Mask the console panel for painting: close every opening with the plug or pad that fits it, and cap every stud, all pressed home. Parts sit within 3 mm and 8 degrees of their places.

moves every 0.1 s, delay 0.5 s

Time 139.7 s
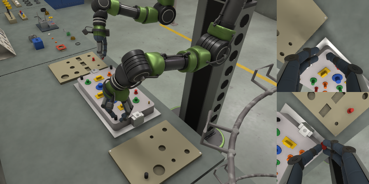C539 R456641492499600501509499600000t500490645i512509647m488507646e535607542 L483645388500600500404500527019t500518645i512483647m488482646e570602432

R530499457m500497499 L530502446
R527499461 L527505452
R522499469 L521510464
R516499477 L514513476
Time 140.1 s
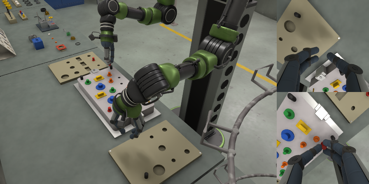C539 R468641473499600501509499600000t500490645i512509647m488507646e535607543 L494644365500600500404500527018t500518645i512483647m488483646e570599422

R510499487 L507510489
L503505496
hold
hold
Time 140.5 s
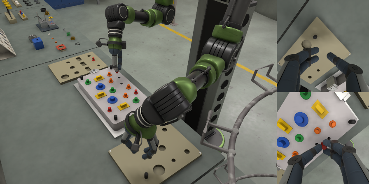C539 R477641460499600501509499600000t500490645i512509647m488507646e533607541 L503645349500600500404500527018t500518645i512483647m488483646e570596415

hold
hold
hold
L500499502
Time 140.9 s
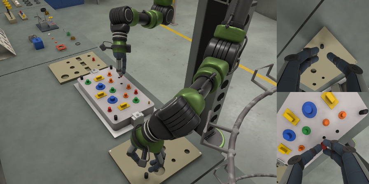C539 R481641453500600500509500600000t500490645i512509647m488506646e532607539 L506649343500600500404500527018t500518645i512483647m488483646e570595411

R499499502
hold
L500499502
hold
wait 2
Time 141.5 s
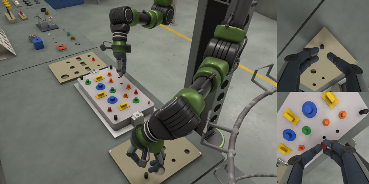C539 R481641453500600500509500600000t500490645i512509647m488506646e532607539 L506649343500600500404500527018t500518645i512483647m488483646e570595411

R501506501501500500500 L500507501
R501513502502500499500 L501515501
R501519502503500499500 L501523501
R500520501503500500500 L501525500
R500518501 L501524500
R500515501 L501520501
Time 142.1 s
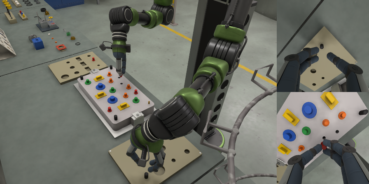C539 R481641453500600500509500600000t500490645i512509647m488506646e531607539 L506649343500600500404500527018t500518645i512483647m488483646e570595411

R501511501 L501514501
R501509501500500500500 L500508501t500496500i500505499m500503500
R501508501 L500503501i500506499m500504500
R500509502 Lt500496500i500505500m500504500
